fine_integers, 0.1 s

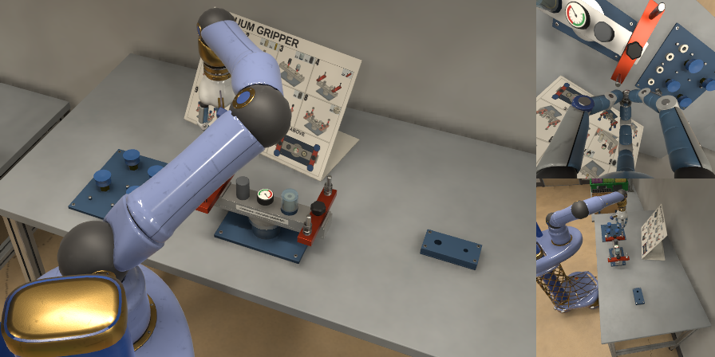R 476 -232 203, 0 0 -100, 53 85 0, 12, tips 0 -13 146, 12 7 146, -13 8 146. Base. Camera -682 -165 1145, 72 -10 -68, -13 -99 1
47606,-23155,20306,8624,30181,-27,1195,0,-1301,14612,1165,683,14586,-1339,764,14603,0,0,0

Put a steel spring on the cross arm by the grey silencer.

46984,-24524,19484,8606,30183,-17,0,0,-542,14221,181,267,14087,-217,128,13987,0,-4,-1
